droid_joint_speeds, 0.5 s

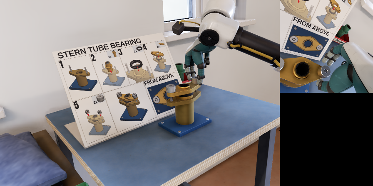R joints 1 12 115 -19 -96 54, 391 -364 143, 0 0 -100, 53 -85 0, 40, tips 15 19 124, 23 75 125, 6 75 126, -10 41 66, -22 40 59. Torso joints 457. Base. Camera 291 392 383, 34 -88 -34, -94 -33 -9

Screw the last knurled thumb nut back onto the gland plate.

[-0.22, 0.34, 0.20, 0.56, 0.30, -0.35, 0.58, 0.000, 0.000, 0.000, 0.000, 0.000, 0.000, 0.000, 0.000, 0.000, 0.000, 0.000, 0.000, 0.000, 0.000, 0.000, 0.000, 0.000, 0.000, 0.000]
